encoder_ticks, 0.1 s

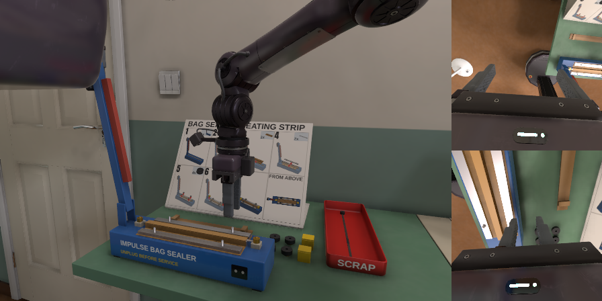R joints 81 41 -106 103 -70 -12 62, 426 -162 106, 0 0 -100, 100 -2 0, 32. L joints 140 44 -132 97 -82 33 132, 495 289 401, 0 0 -100, 0 -100 0, 110. Torso joints 831. Base. Camera -130 -349 341, 92 33 -18, 34 -94 0
2971,2512,840,3225,1255,1915,2758,32,3635,2545,545,3150,1111,2420,3555,110,831,0,0,2048

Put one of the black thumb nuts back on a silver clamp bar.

2992,2555,813,3191,1278,1943,2684,33,3638,2543,545,3147,1108,2423,3552,110,829,0,0,2048
